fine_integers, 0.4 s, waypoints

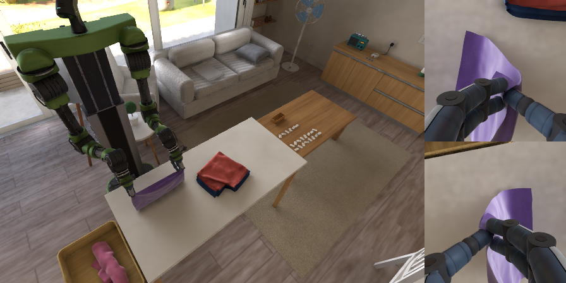R 515 -125 1027, 7 -1 -100, -99 8 -7, 0, tips 0 -12 145, 12 -1 146, -12 0 146. L 513 171 1009, 7 1 -100, 99 12 7, 0, tips 0 17 143, 12 5 144, -12 4 144. Base. Camera 1217 -205 2140, -49 45 -75, 62 78 5
51521,-12482,102713,-20960,22812,-814,0,0,-1230,14499,1152,-119,14618,-1151,-23,14610,51303,17082,100937,20522,23230,863,0,0,1743,14341,1152,461,14443,-1151,425,14413,0,0,0

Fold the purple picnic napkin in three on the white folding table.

54051,-12510,100364,-20940,22787,-846,0,0,299,13819,1151,-1161,14039,-1152,-1181,14014,53723,17121,98604,20510,23207,894,0,0,761,13954,1151,1086,14109,-1152,1109,14043,9,-18,-2
